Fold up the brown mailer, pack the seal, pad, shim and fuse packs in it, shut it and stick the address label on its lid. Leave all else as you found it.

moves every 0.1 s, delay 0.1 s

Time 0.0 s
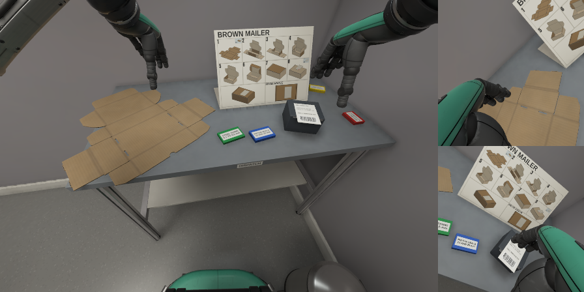C548 R559546332500600499500501600096t515488623i521606624m504606625r487607622l472604602e615497242 L464550354500600500500500400096t515512623i521394624m504394625r488393622l472396602e402541286 E499541

hold
R500496499 L500496499
R500489499e498487497 L500489499e506500501
R500480499501500500500e496476495 L500480499501500500500e511497500
R500473498e496469494 L500473498e513491499
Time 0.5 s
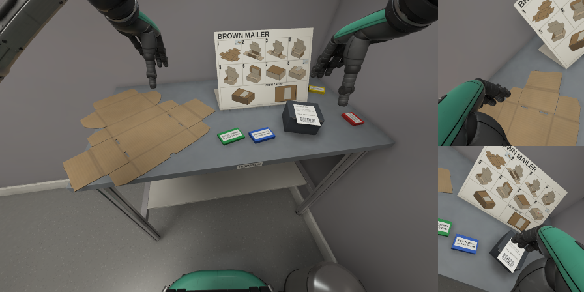C548 R559545332500600500500500600096t515488623i521606624m504606625r487607622l472604602e615498242 L464549355500600500500500400096t515512623i521394624m504394625r488393622l472396602e402543287 E499541

R500472498e495470496 L500471498e513487500
R500475499e496472497 L500475499e511485499
R500478501e496473498 L500479501e509485498
R500480502e497474499 L500481502e509485498
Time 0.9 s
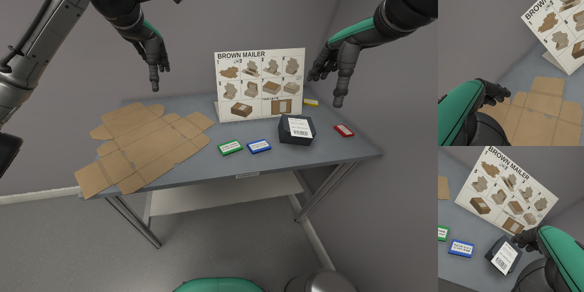C546 R559545336500600500500500600096t515488623i521606624m504606625r487607622l472604602e613495245 L464548358500600501501501400096t515512623i521394624m504394625r488393622l472396602e407548291 E499541

R500481501e497474499 L500481501e510487498
R500485500499500500500e497475500 L500485500e509489497
R500492500e498482501 L500493500499500500500e508496498
Le506502499
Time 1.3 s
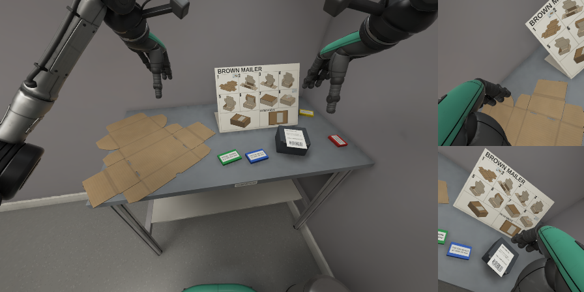C544 R559548340500600499500501600096t515488623i521606624m504606625r487607622l472604602e612496248 L464551362500600500501500400096t515512623i521394624m504394625r488393622l472396602e411554293 E499541

R500502501
hold
hold
hold
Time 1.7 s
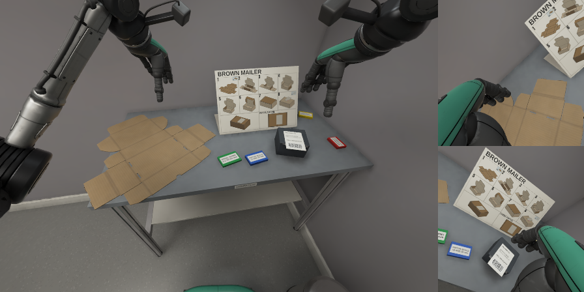C544 R559550340500600499500501600096t515488623i521606624m504606625r487607622l472604602e611495248 L464553363500600499501499400096t515512623i521394624m504394625r488393622l472396602e413555293 E499541

B503502503
B509506511
B517512522
B524518531
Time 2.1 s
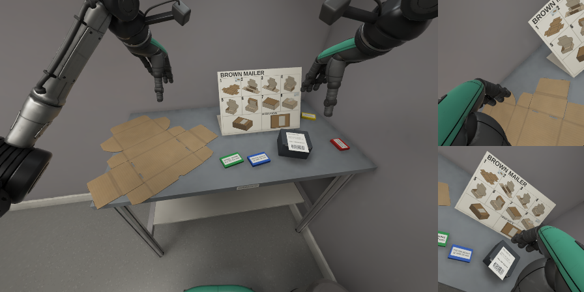C543 R559549341500600500500500600096t515488623i521606624m504606625r487607622l472604602e611495248 L464552363500600500501500400096t515512623i521394624m504394625r488393622l472396602e413555295 E499541

B530522539
B534525545
B536527548
B536528548
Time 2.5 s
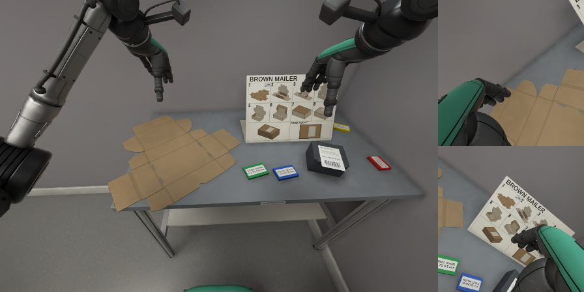C544 R559550340500600499500501600096t515488623i521606624m504606625r487607622l472604602e613495244 L464553363500600499501499400096t515512623i521394624m504394625r488393622l472396602e415555292 E499541

B535527546
B532524542
B527520535
R501499498 B520514527
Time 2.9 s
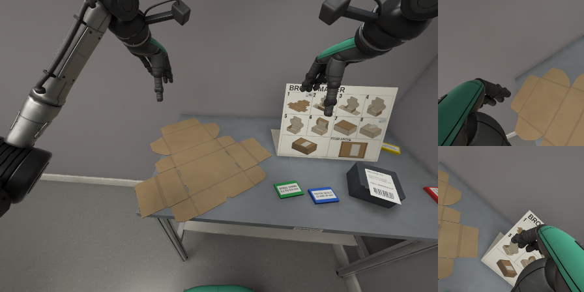C544 R559550340501600499500501600096t515488623i521606624m504606625r487607622l472604602e613494245 L464553363501600499501499400096t515512623i521394624m504394625r487393622l472396602e415555292 E499541

B512509516
hold
hold
hold
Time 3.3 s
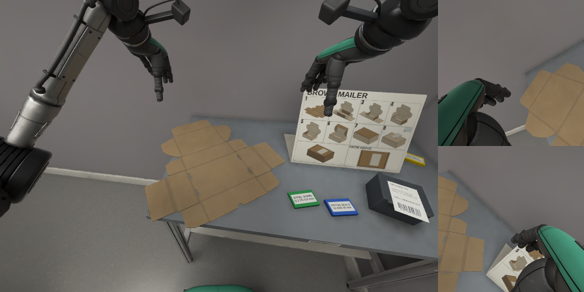C544 R559550340501600499500501600096t515488623i521606624m504606625r487607622l472604602e612494248 L464553363501600499501499400096t515512623i521394624m504394625r488393622l472396602e413555293 E499541

hold
hold
hold
hold
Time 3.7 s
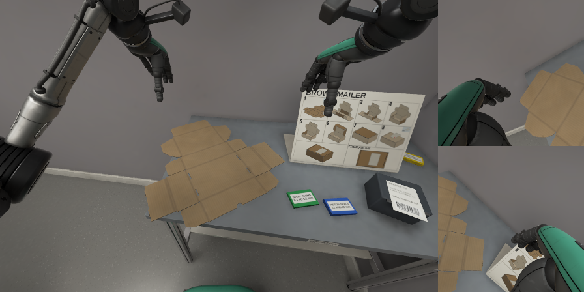C544 R559550340500600499500501600096t515488623i521606624m504606625r487607622l472604602e612495248 L464553363500600500501500400096t515512623i521394624m504394625r488393622l472396602e413555293 E499541

hold
E500501
E501514
E503538
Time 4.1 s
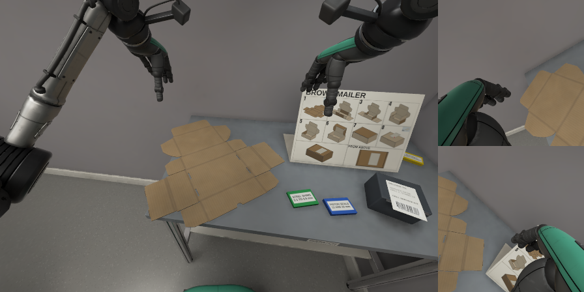C544 R559549340500600499500501600096t515488623i521606624m504606625r487607622l472604602e611495248 L464552363500600500501500400096t515512623i521394624m504394625r488393622l472396602e412555294 E499541

E505561
E505567
E504550
hold
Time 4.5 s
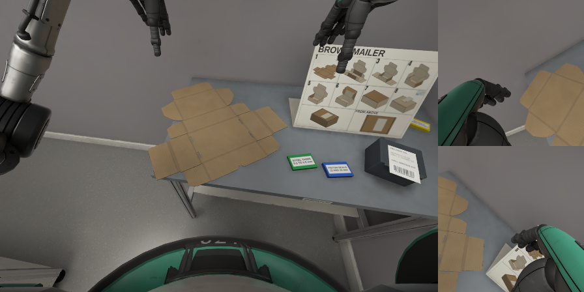C557 R561545342500600499502501600096t515488623i521606624m504606625r487607622l472604602e612490249 L466548366500600500499500400096t515512623i521394624m504394625r488393622l472396602e414551297 E500554

hold
hold
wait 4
Lr500501500
Li501500500m501500500r500518501l500505503
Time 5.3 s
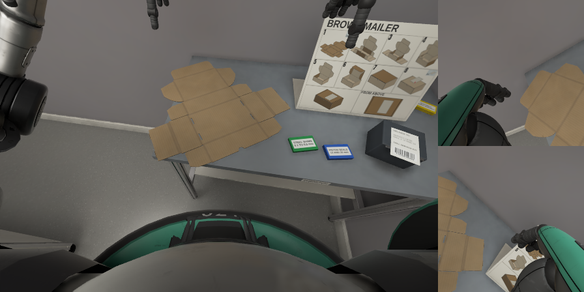C560 R562544342500600499502501600096t515488623i521606624m504606625r487607622l472604602e612489249 L467547367500600500498500400096t515512623i521394624m504394625r488393622l472396602e414550298 E500557

Li502500500r500547490l503533506
Li502500500m502500500r502562461l507560489
Lr503542450l507556459
Lr501516459l502527455
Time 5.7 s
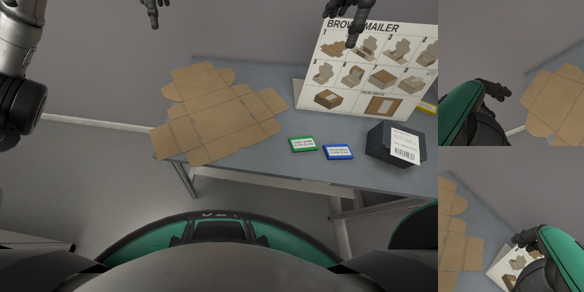C560 R562544342500600499502501600096t515488623i521606624m504606625r487607622l472604602e612489249 L467547367500600500498500400096t515512623i523395624m506394625r489454596l477447600e414550298 E500557

Lr501502482l501503471
Ll500498492
Lr500500498l501499497
Ri499500500m500495500r500499500 Ll500500498
Ri497500500m500471496r500482501l500495503
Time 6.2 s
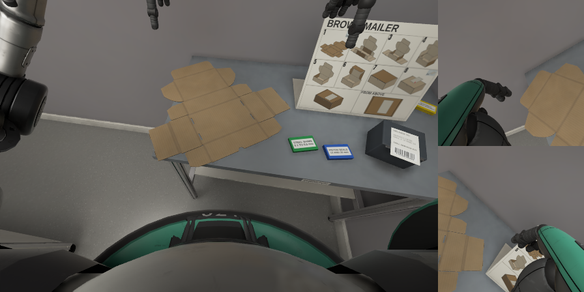C560 R562544342500600499502501600096t515488623i521606624m504606625r487607622l472604602e612489249 L467547367500600500498500400096t515512623i523394624m506394625r490460567l479461561e414550298 E500557

Ri496500500m501447477r501452490l503467506
Ri495500500m502449460r502439461l507440489
Rm502471456r502458450l507444459
Rl502473455 Ll501500500
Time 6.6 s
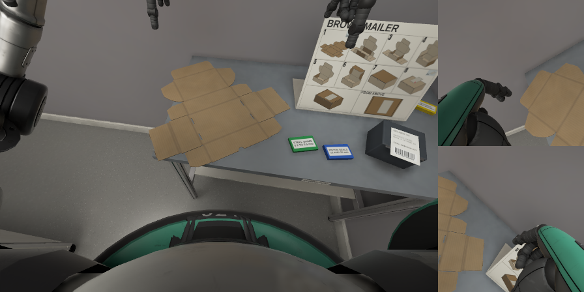C560 R562544342500600499502501600076t515488623i517605624m505553602r488555608l476566607e612489249 L467547367500600500498500400096t515512623i523394624m506394625r490460566l478461560e414550298 E500557

Rm500499490r501498482l501496474
Rm500499497l500501491
Rr500500498l501500498
Rr500500498l501500498
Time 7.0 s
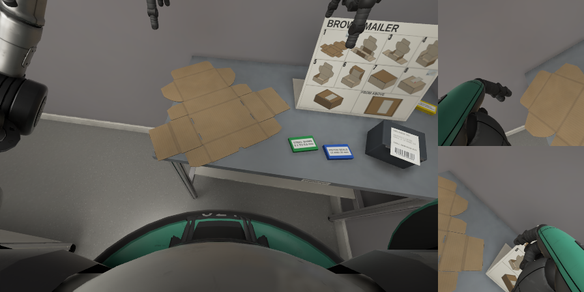C560 R562544342500600499502501600072t515488623i515605624m506544575r490540568l479538563e612489249 L467547367500600500498500400096t515512623i523394624m506394625r490460566l479461560e414550298 E500557

Rl500500498
Rt500503501i500492502l500501498
Rt500508502i500490502
Rt500511501i500491501
Rt500504501i500494501
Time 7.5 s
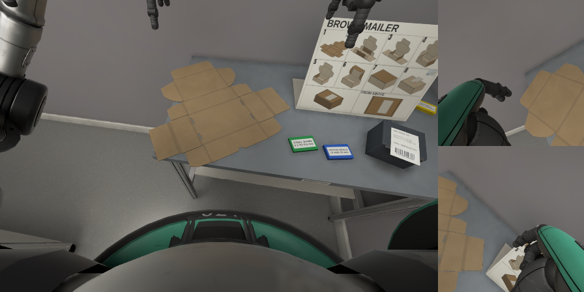C560 R562544342500600499502501600065t515491624i515598625m506543574r490540566l479539560e612489249 L467547367500600500498500400096t515512623i523394624m506394625r490460566l479461560e414550298 E500557

Rt500516502i501481501m500500498r500501498l500500498
Rt500502500i500500499m500501500r500501500l500499500
Rt500509500i500494500m500500499r500500499l500500499
Rt500495498i500510499m500500501r500500501l500500501
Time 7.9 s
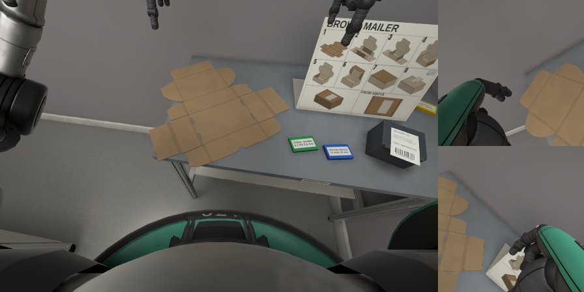C560 R562544342500600499502501600045t515505626i516584626m506543573r490540565l479539559e612489249 L467547367500600500498500400096t515512623i523394624m506394625r490460566l479461560e414550298 E500557

hold
hold
R501500500
R507499500501501500500
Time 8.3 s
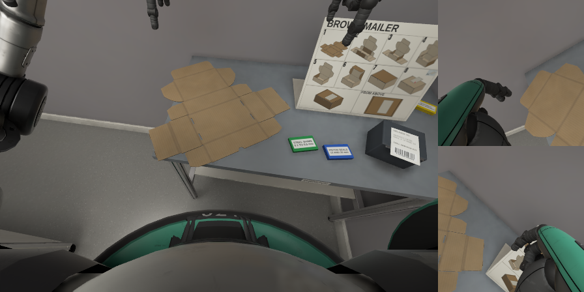C560 R562544342500600499502501600054t515500624i515594626m506543574r490540566l478539560e612489249 L467547367500600500498500400096t515512623i523394624m506394625r490460566l479461560e414550298 E500557

R517498501501502500500
R529497501502504499500
R539498500502505499500e518523487
R546502498502506499500e522532485
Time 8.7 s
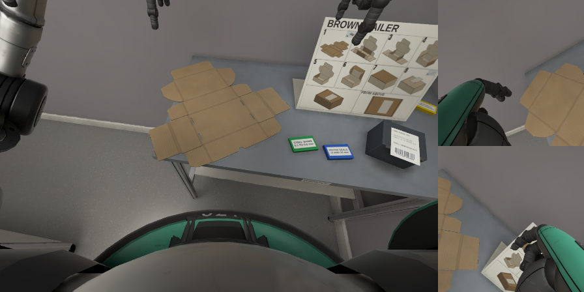C560 R568543342501600501505499600054t515500624i516594625m506543574r490540566l478539560e615492246 L467547367501600500498500400096t515512623i523394624m506394625r490460566l479461560e414550298 E500557

R550507497501506500500e522539484
R550513496501506500500e520544485
R546520495499505500500e518551489
R538525495498504500500e514553494
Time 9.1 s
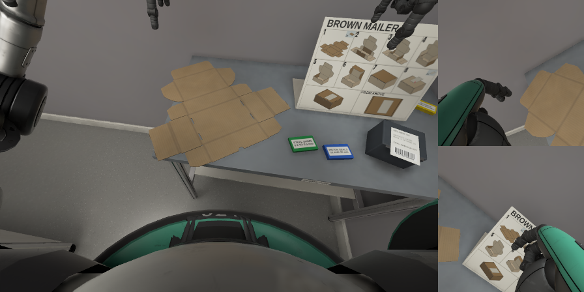C560 R588546341500600503513497599054t515500624i516594625m506543574r490540566l478539560e624508240 L467547367501600499498500400096t515512623i523394624m506394625r490460566l479461560e414550298 E500557

R528531497497502501500e509555500
R518533499497500501500e504554504 Le500500500
R508534501496498501500e499553509
R498530503497497500500e495545513
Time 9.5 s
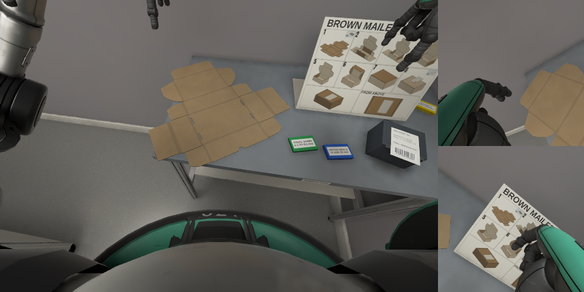C560 R600558339498600499516501599054t515500624i516594625m506543574r490540566l478539560e628531239 L467547367500600500498500400096t515512623i523394624m506394625r490460566l479461560e414550298 E500557

R491527504497496500500e493539513
R488522504497496500500e492532514
R488515504498496500500e492525513
R491510503499497500500e494517509
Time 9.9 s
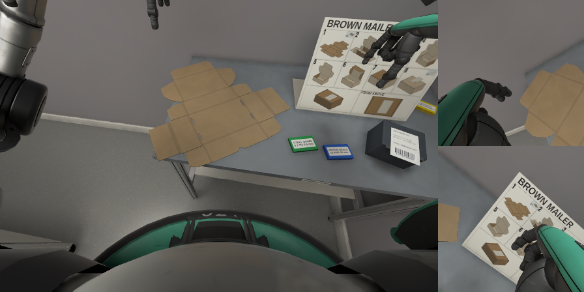C560 R597570341497600495511506599054t515500624i516594625m506543574r490540566l478539560e625548244 L467547367500600500498500400096t515512623i523394624m506394625r490460566l479461560e414550298 E500557

R495505502
hold
hold
hold
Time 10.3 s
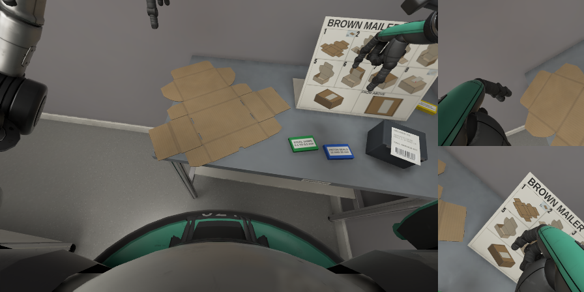C560 R595573342498600494508506599054t515500624i516594625m506543574r490540566l478539560e624553246 L467547367500600500498500400096t515512623i523394624m506394625r490460566l479461560e414550298 E500557

hold
R498502501500499500500
R494508505499497501500
R487518511498495502500e490518514
R475527517498492503500e483527522
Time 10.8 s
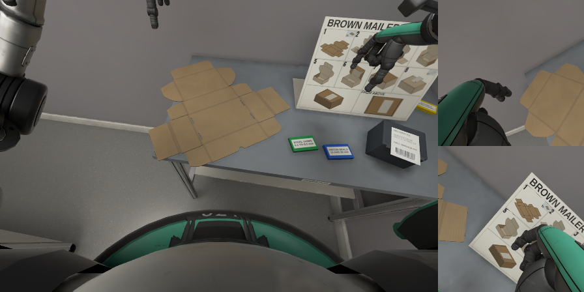C560 R594574342497600493506507600054t515500624i516594625m506543574r490540566l478539560e623554247 L467547367500600500498500400096t515512623i523394624m506394625r490460566l479461560e414550299 E500557

R461534522498488502500e477531528
R448536525499484501500e471531533
R437532526500481500500e466528537
R431526523500479498500
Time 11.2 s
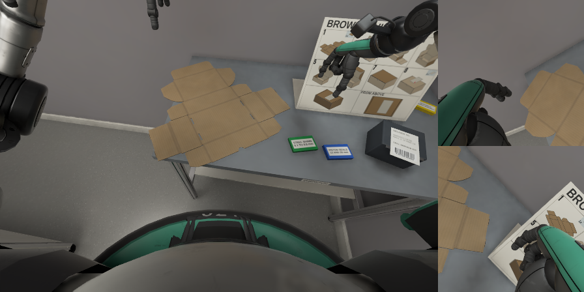C560 R579587351496599489490511599055t515500624i516594625m506543574r490540566l478539560e614566259 L467547367500600500498500400096t515512623i523394624m506394625r490460566l479461560e414550298 E500557

R432518518501480497500
R443511513502484496500
R460506508503489497500
R480502503502494499500
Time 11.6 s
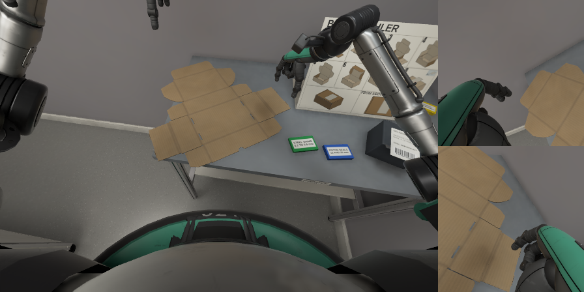C560 R553596359503599488464512592055t515500624i516594625m506543574r490540566l478539560e601573273 L467547367500600500498500400096t515512623i523394624m506394625r490460566l479461560e414550298 E500557

R494500500
R500500500
hold
hold
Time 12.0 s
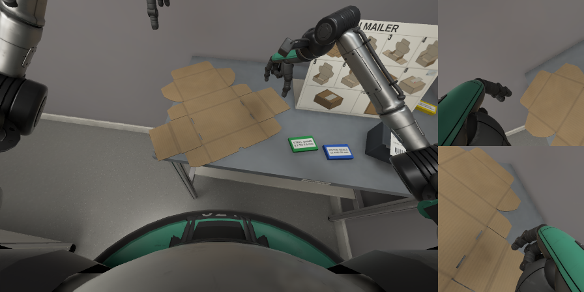C560 R548596360504599490459511590055t515500624i516594625m506543574r490540566l478539560e598573276 L467547367500600500498500400096t515512623i523394624m506394625r490460566l479461560e414550298 E500557

R499505508 L492518493498499500500t500495501i500508501m500506500
R499511517 L484536485496499500500t500489501m500511500
R498514522 L479546482495499500500t500492501i501507500m500511500
R498513522 L478545482495498500500t500494500i501504500m500505500
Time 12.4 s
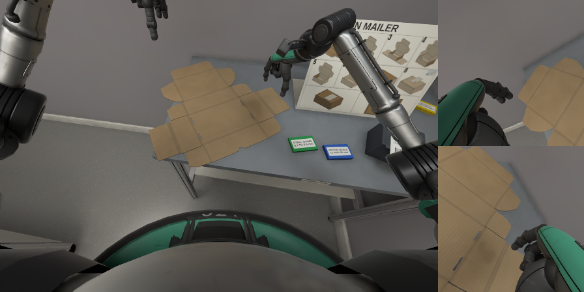C560 R548599364504599490459511591055t515500624i516594625m506543574r490540566l478539560e596573277 L464554364500600497499497400091t515507624i523402625m506400625r490460566l479461560e410554295 E500557

R498514521 L479545481494498500500t500496500
R499514521 L481545481494498500500t500488501i499506501m500505500r500499498l500500498
R499514521 L481544482494499500500t499500500i500501500m500501500r500499500l500501500
R499513522 L480545482495499500500t500503500
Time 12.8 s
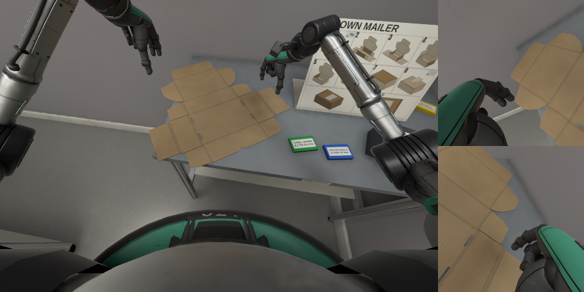C560 R547605373504599490459511590055t515500624i516594625m506543574r490540566l478539560e591573282 L455573356501599490502490401076t515498625i524407626m506406625r490460566l479461559e401563284 E500557

R499514522 L479545482495498500500r500500501l500500501
R499513522 L479545482495498500500i500499500
R498514521 L480544482494498500500
R498514520 L481545481494499500500e483501473
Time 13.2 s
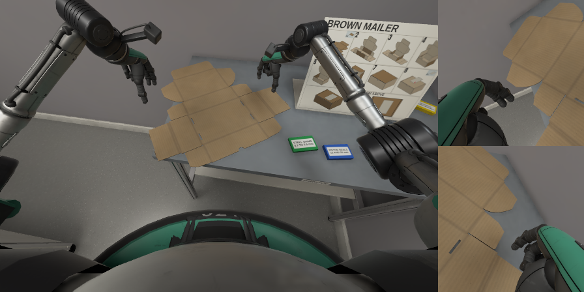C560 R547611382504599490459511590055t515500624i516594625m506543574r490540566l478539560e584572287 L447592348501598483504483402079t515500625i524406625m506406625r490460566l478461560e394569272 E500557

R499516513 L481545481495499500500
R500519505 L481545483496498500500
R500521500 L488543489497499500500
R500520499 L495539495
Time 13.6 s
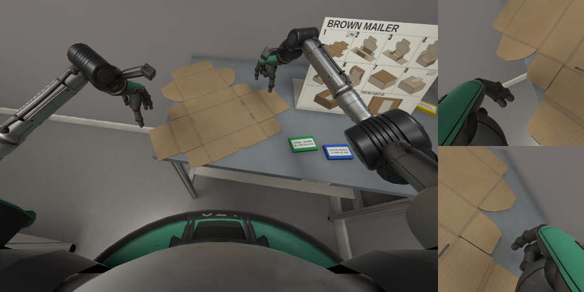C560 R547618387504599490459511590055t515500624i516594625m506543574r490540566l478539560e579571290 L439611341502597475506475403080t515500625i524406625m506406625r490460566l478461560e387569262 E500557

R500512499 L500524499
R501505500 L500509501
hold
R500499500
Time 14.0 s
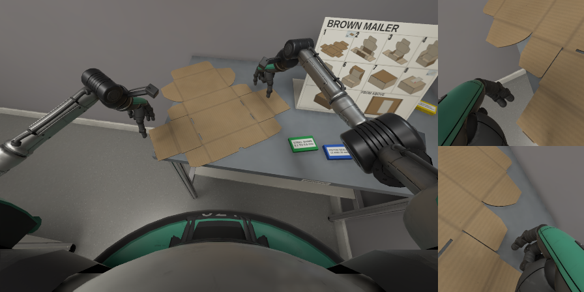C560 R547623387504599490459511591055t515500624i516594625m506543574r490540566l478539560e578572290 L437622339502597474506474404080t515500625i524406625m506406625r490460566l478461560e388571259 E500557

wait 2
R500499500
hold
R500499500 L500500499
hold
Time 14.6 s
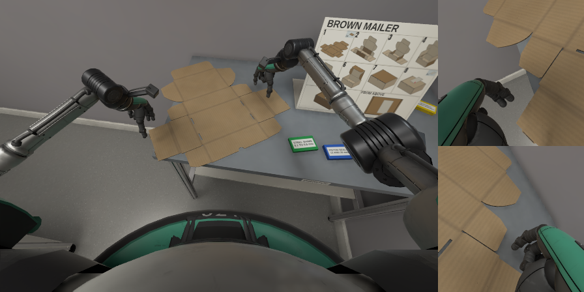C560 R547623387504599490459510591055t515500624i516594625m506543574r490540566l478539560e578572290 L437622340502597474506474404080t515500625i524406625m506406625r490460566l478461560e388571259 E500557

hold
hold
R500503500 L491500498500504500500
R500506500 L483501496500509500500
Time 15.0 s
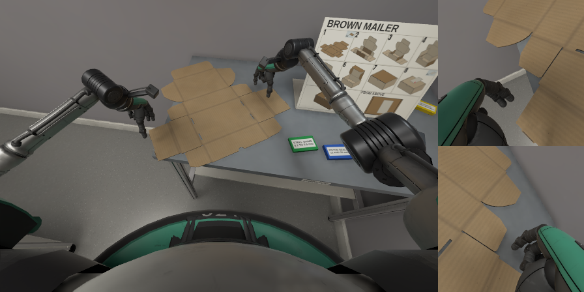C560 R547623387504599490459510591055t515500624i516594625m506543574r490540566l478539560e578572290 L437622339501597474506474404080t515500625i524406625m506406625r490460566l478461560e388571259 E500557

L478503495500511500500
L479505495500511499500
R500500500 L485512496500511500500
L492516497500510500500
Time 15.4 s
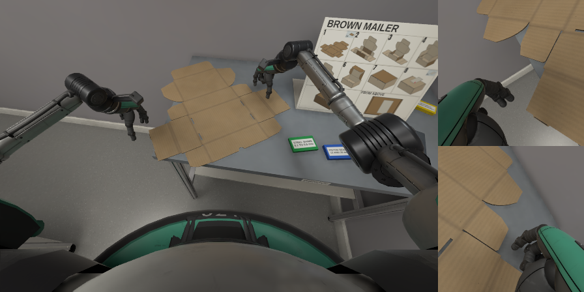C560 R547624387504599490459510591055t515500624i516594625m506543574r490540566l478539560e577572290 L429624338498597474491474404080t515500625i524406625m506406625r490460566l478461560e383567255 E500557

L498512499500506500500
hold
L500500500500501500500
hold
